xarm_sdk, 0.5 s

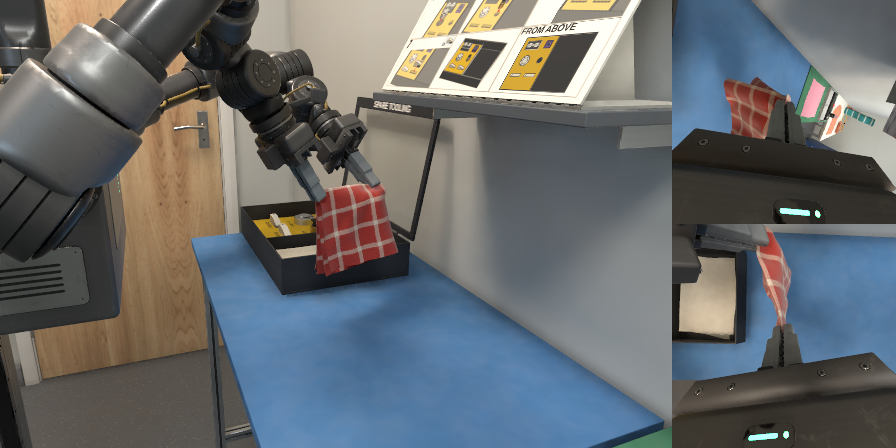R 438 -11 241, 51 0 -86, 23 -96 13, 3. L 559 29 241, 37 -65 -66, 11 -67 73, 2. Base. Camera 183 -763 434, 35 89 -30, 93 -36 1
right.set_servo_cartesian([438.5, -10.9, 241.0, 171.3, -29.3, 17.6])
right.set_gripper_position(25)
left.set_servo_cartesian([558.5, 29.2, 241.0, 132.0, -10.5, 20.4])
left.set_gripper_position(16)
base.move(0.0, 0.0, 0.0)

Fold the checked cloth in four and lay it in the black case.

right.set_servo_cartesian([498.3, 27.6, 244.2, 167.2, -34.0, 26.3])
right.set_gripper_position(0)
left.set_servo_cartesian([610.9, 80.3, 242.0, 134.4, 2.4, 22.2])
left.set_gripper_position(0)
